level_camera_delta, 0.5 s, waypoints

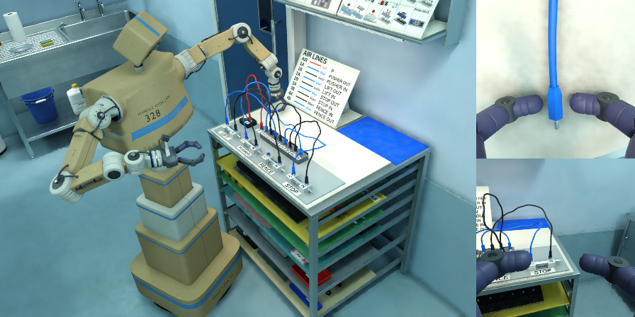R -208 821 1214, 96 8 28, 28 0 -96, 40, tips 0 -29 130, 0 28 131. L 85 1147 2001, 0 100 0, -99 0 -15, 22, tips 0 20 130, 0 -18 130. Base. Camera 1157, -6 58 81, 99 10 0

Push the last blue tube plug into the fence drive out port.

R500500500500500500499i500500500 L500500500500500500487t500493500i500508500 B500500500
